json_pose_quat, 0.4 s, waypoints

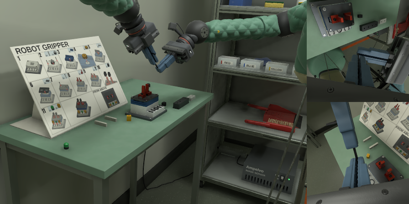R 602 212 988, -1 82 -58, 100 1 0, 3. L 600 246 1020, 1 -57 -82, 0 -82 58, 3. Base. Camera -243 906 1224, 74 -59 -32, -61 -79 4
{"right": {"position": [0.602, 0.212, 0.988], "rotation": [0.327, -0.626, -0.630, -0.324], "gripper": 0.003}, "left": {"position": [0.600, 0.246, 1.020], "rotation": [0.302, 0.953, 0.001, 0.004], "gripper": 0.003}, "base": [0.000, 0.000, 0.000]}

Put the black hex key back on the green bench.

{"right": {"rotation": [0.326, -0.626, -0.629, -0.324], "gripper": 0.000}, "left": {"position": [0.600, 0.246, 1.019], "rotation": [0.301, 0.954, 0.001, 0.004], "gripper": 0.035}}
